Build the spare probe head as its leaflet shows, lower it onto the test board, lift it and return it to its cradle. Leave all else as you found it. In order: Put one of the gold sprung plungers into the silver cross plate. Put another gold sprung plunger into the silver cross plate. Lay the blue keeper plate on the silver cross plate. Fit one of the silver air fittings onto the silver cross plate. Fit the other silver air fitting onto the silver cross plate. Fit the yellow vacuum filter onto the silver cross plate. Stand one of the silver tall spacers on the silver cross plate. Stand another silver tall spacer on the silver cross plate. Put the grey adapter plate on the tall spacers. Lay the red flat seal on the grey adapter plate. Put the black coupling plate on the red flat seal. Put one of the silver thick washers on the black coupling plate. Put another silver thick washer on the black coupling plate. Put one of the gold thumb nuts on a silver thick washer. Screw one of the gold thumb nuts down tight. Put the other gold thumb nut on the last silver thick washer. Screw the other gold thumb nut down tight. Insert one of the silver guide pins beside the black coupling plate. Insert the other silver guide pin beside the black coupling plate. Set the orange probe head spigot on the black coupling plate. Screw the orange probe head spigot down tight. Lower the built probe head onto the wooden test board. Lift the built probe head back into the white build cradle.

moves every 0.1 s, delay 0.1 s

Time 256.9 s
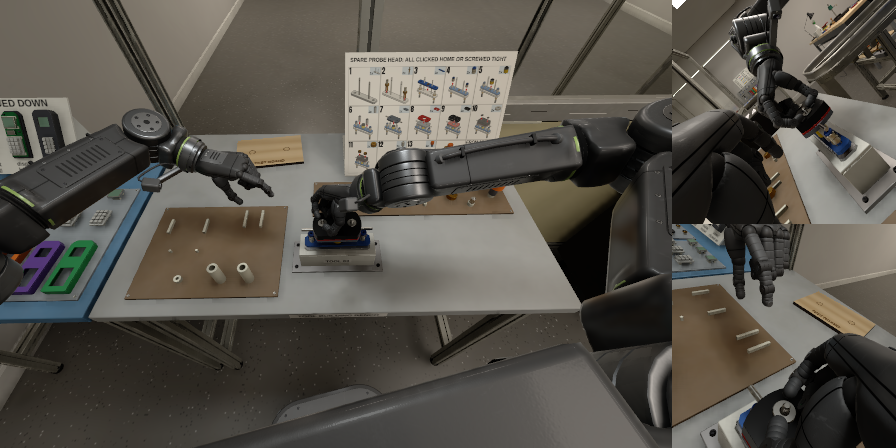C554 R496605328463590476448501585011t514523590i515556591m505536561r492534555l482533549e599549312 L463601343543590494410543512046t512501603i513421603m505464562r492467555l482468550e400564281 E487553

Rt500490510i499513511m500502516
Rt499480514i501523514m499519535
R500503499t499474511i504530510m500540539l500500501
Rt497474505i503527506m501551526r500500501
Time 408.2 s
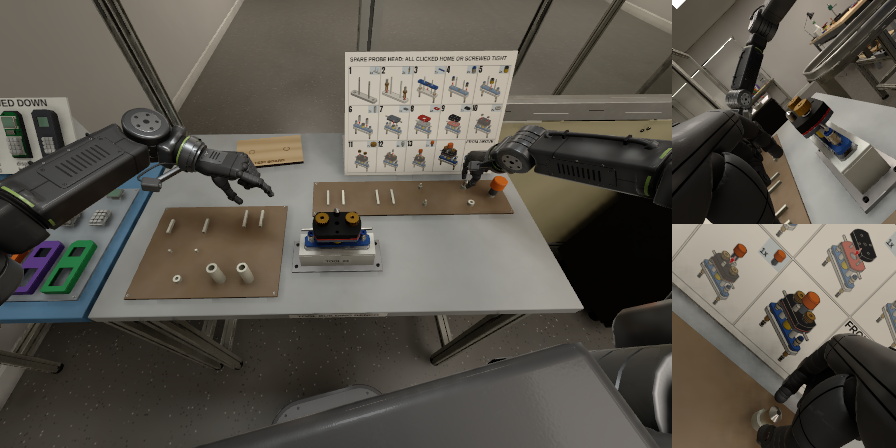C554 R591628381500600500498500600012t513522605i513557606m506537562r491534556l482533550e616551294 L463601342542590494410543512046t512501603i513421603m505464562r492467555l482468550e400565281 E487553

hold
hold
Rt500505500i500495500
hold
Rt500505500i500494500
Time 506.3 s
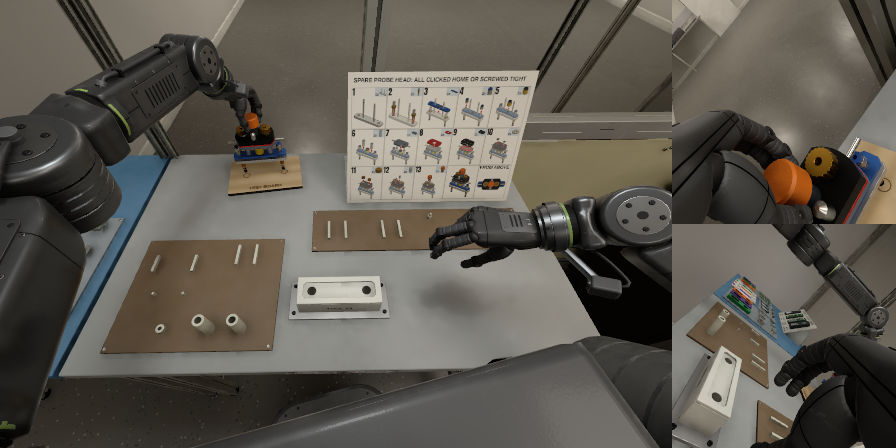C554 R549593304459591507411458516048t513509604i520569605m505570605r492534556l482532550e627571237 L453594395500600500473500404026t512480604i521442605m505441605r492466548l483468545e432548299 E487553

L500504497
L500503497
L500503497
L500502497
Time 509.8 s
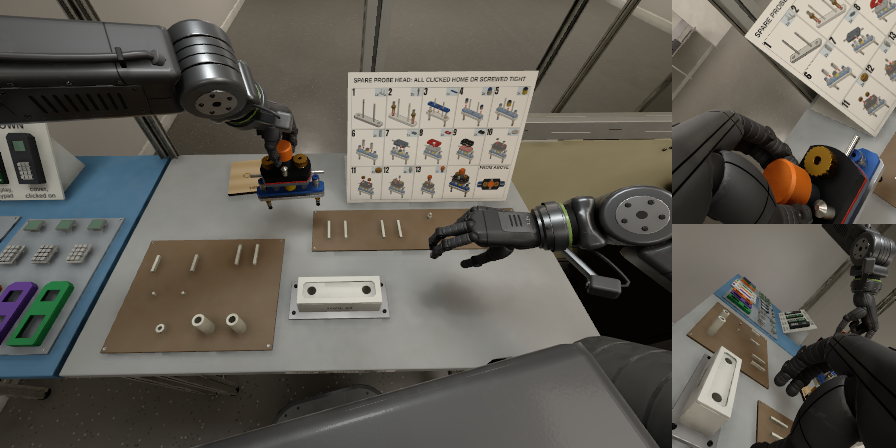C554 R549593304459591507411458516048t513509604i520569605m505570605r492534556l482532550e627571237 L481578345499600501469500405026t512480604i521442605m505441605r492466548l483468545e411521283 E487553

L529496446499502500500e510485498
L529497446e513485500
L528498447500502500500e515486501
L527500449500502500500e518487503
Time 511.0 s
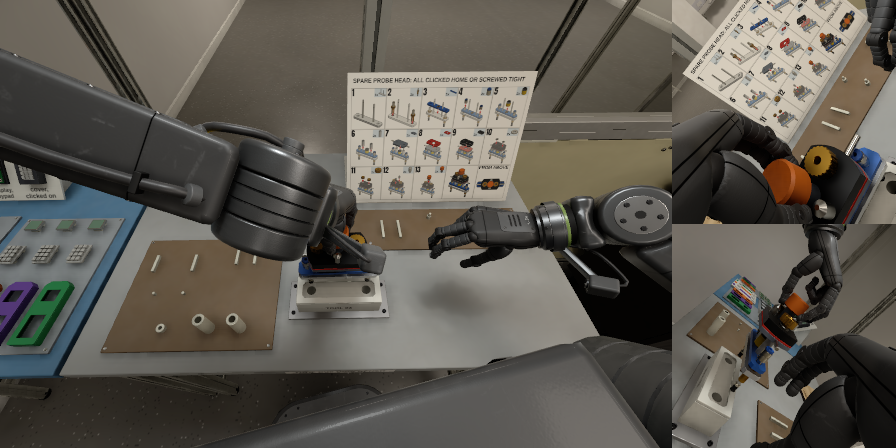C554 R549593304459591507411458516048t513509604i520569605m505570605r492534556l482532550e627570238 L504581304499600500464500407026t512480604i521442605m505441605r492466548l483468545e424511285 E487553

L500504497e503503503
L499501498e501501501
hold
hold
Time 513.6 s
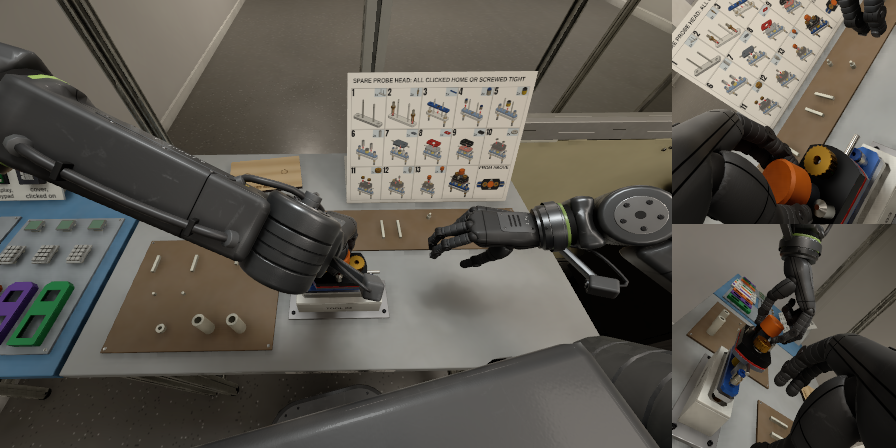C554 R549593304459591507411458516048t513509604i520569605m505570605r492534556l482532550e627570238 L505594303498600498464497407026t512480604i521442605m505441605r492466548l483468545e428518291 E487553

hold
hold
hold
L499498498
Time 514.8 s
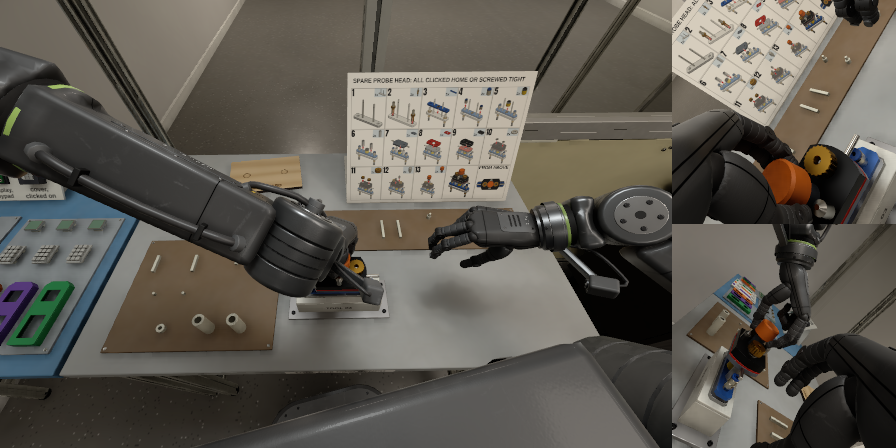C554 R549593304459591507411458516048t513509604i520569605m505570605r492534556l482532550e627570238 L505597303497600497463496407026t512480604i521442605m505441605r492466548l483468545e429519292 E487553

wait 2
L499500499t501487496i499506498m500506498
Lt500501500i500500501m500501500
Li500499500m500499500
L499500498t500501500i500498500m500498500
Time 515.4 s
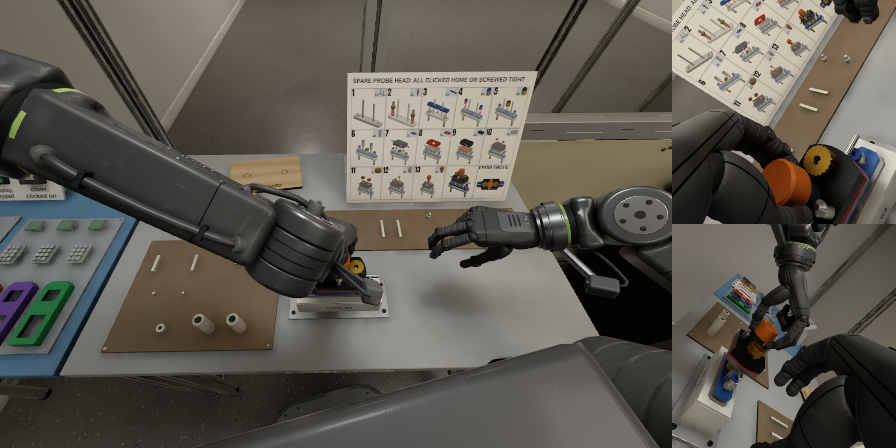C554 R549593304459591507411458516048t513509604i520569605m505570605r492534556l482532550e627570238 L505597303497600497463496407028t512482604i521441605m505441605r492466548l483468545e429520292 E487553

Lt500501500i500498499m500497500
Lt500502500i500497500m500497500
Lt500509500i500492500m500490501r500500502l500500501
Lt500510500i499490501m500485501r500501503l500500503
Lt500508500i499493500m500484501r500501503l500500502
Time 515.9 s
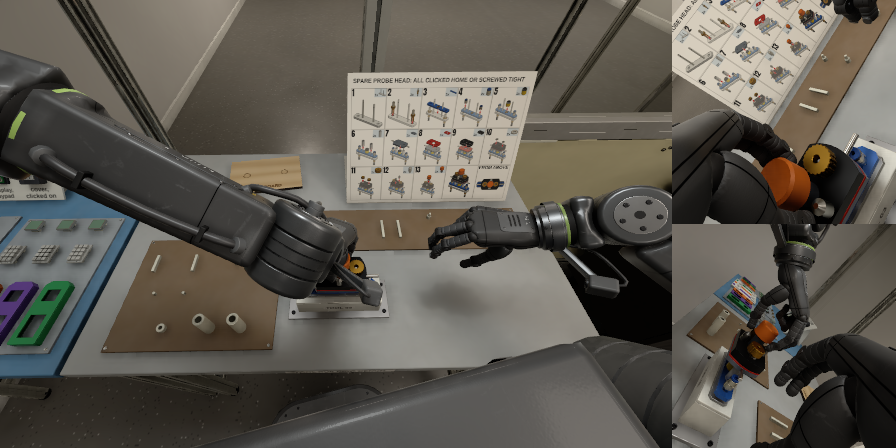C554 R549593304459591507411458516048t513509604i520569605m505570605r492534556l482532550e627570238 L505597303497600497463496407038t512487604i521435605m505437604r492466549l483468546e429520292 E487553

Lt500503500r500500505
Li500499500m500501500r500499503l500500501
Lm500505500r500499503
L499497499m500506500l500500501
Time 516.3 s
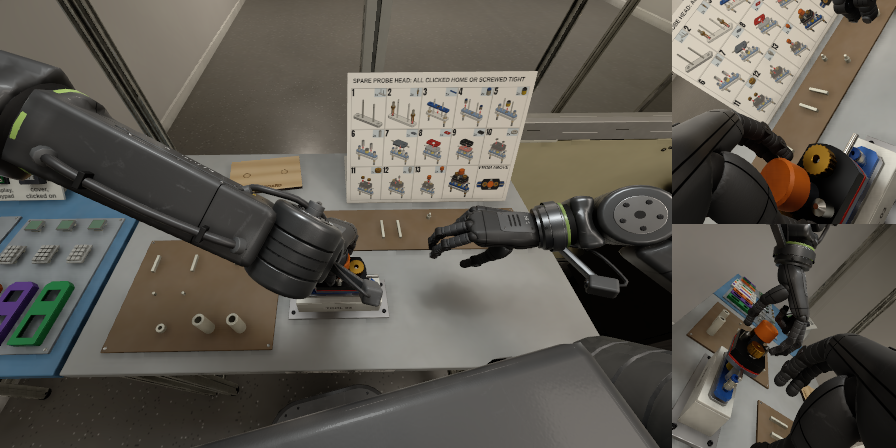C554 R549593304459591507411458516048t513509604i520569605m505570605r492534556l482532550e627570238 L505598303497600497463496407052t512492604i520430605m505425605r492466554l482468548e429520292 E487553

L499493499r499500502
L499488499l500500501
L499481499
L497475498l500499501e494482488
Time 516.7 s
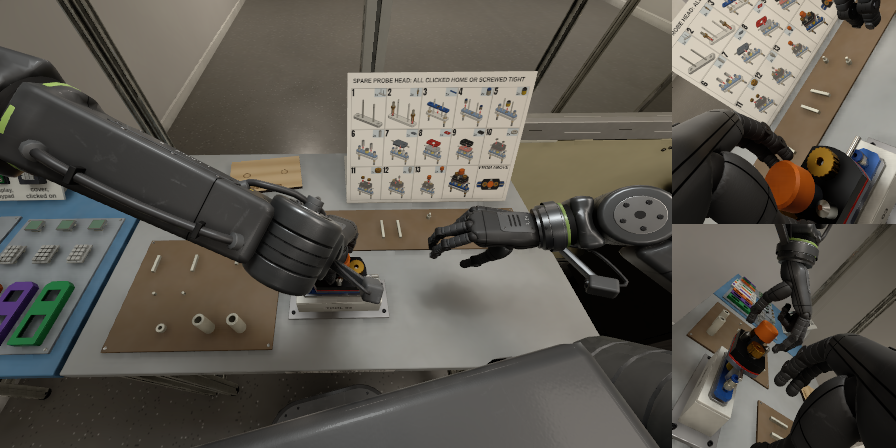C554 R549593304459591507411458516048t513509604i520569605m505570605r492534556l482532550e627570238 L505595303497600497463496407050t512492604i520429606m505429605r491466556l482468549e429519292 E487553

L492468498
L481465498
L468466498
L457471498
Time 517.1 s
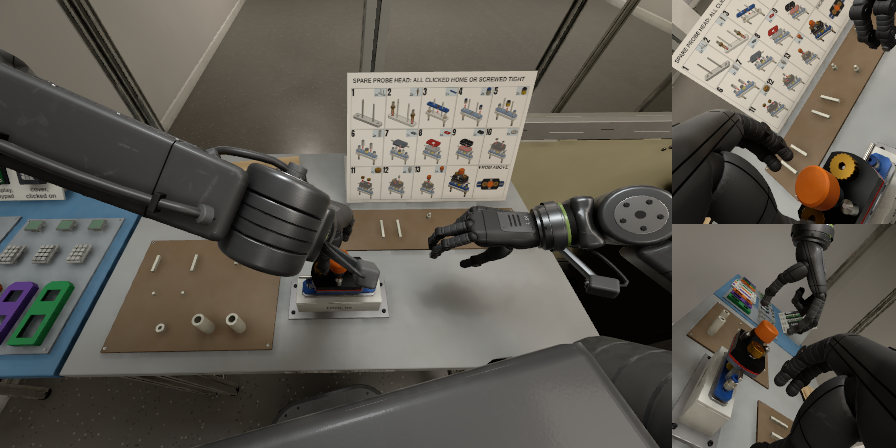C554 R549593304459591507411458516048t513509604i520569605m505570605r492534556l482532550e627570238 L501585303497600497463496407050t512492604i520429606m505429605r491466556l482467550e424513287 E487553

L452477497
L453484497
L457489497e458505466
L464494498
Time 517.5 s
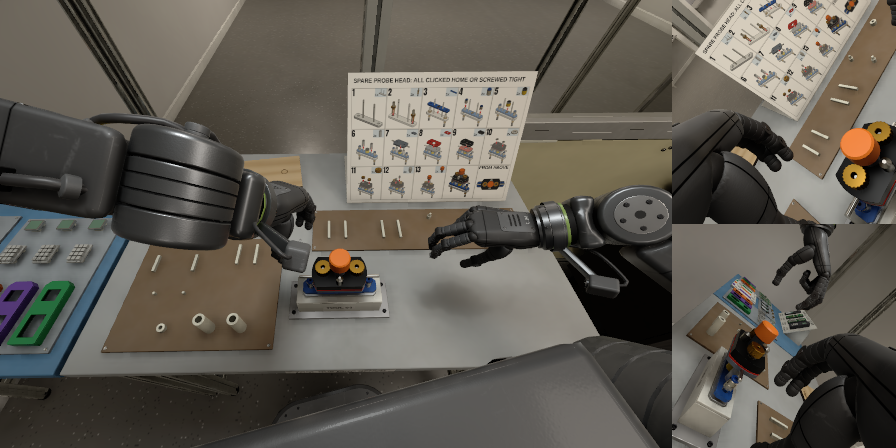C554 R549593304459591507411458516048t513509604i520569605m505570605r492534556l482532550e628570238 L487578303498600497463497407050t512492604i520429606m505429605r491466556l482467550e409512276 E487553

L471497498
L480499498
hold
hold
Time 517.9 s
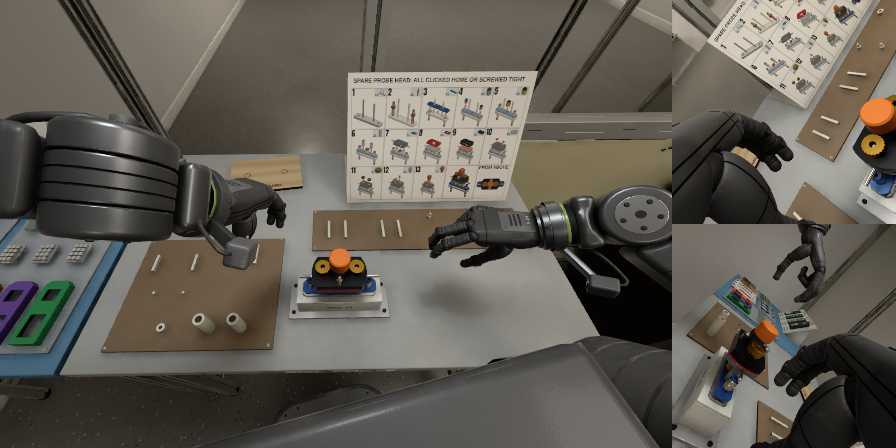C554 R549593304459591507411458516048t513509604i520569605m505570605r492534556l482532550e627571238 L478577303497600497463496407050t512492604i520429606m505429605r491466556l482467550e399514268 E487553

L498499499
hold
hold
hold
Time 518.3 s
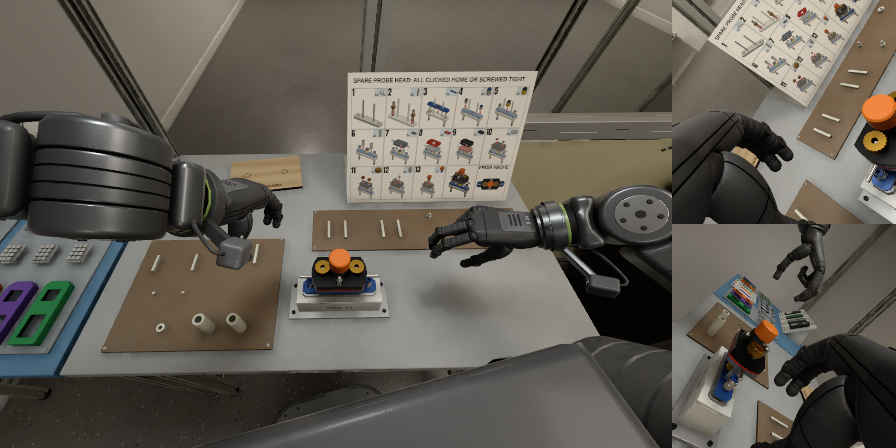C554 R549593304459591507411458516048t513509604i520569605m505570605r492534556l482532550e627570238 L478577303497600497463496407050t512492604i520429606m505429605r491466556l482467550e397515267 E487553

hold
hold
hold
hold
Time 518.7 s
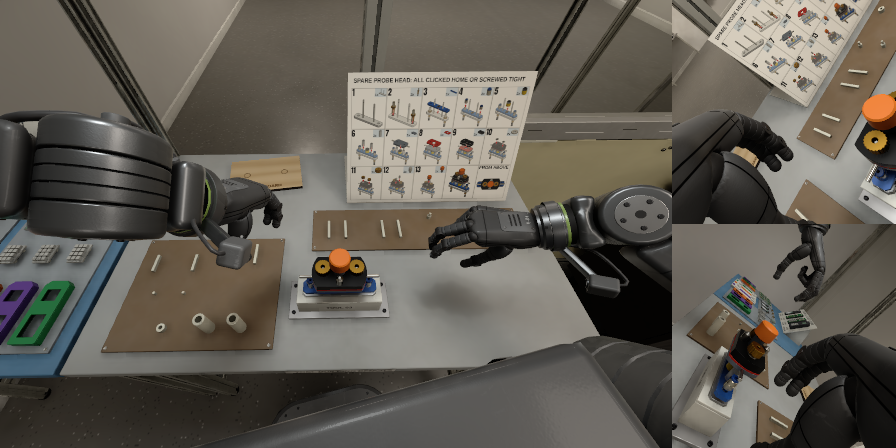C554 R549593304459591507411458516048t513509604i520569605m505570605r492534556l482532550e627570238 L478577303497600497463496407050t512492604i520429606m505429605r491466556l482467550e398515267 E487553

hold
hold
hold
hold
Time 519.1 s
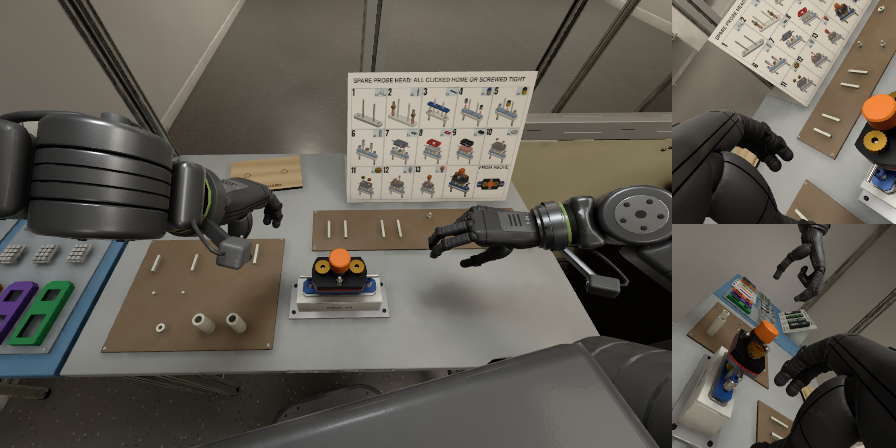C554 R549593304459591507411458516048t513509604i520569605m505570605r492534556l482532550e627570238 L478577303497600497463496407050t512492604i520429606m505429605r491466556l482467550e398515267 E487553

done
